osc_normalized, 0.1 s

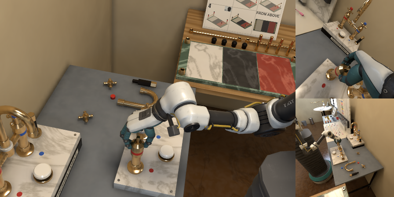R 408 -331 157, 0 1 -100, 99 -14 0, 33, tips 15 22 124, 24 71 126, 6 70 125, -10 43 56, -22 42 51. Base. Camera 513 281 938, -14 -71 -69, -99 12 8

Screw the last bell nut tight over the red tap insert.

[0.000, -0.005, 0.000, -0.012, 0.002, -0.050, 0.64, -0.001, 0.019, -0.013, 0.001, -0.013, -0.006, 0.000, -0.006, -0.006, 0.000, 0.000, 0.000, 0.000, 0.000, 0.000, 0.000, 0.000, 0.000]
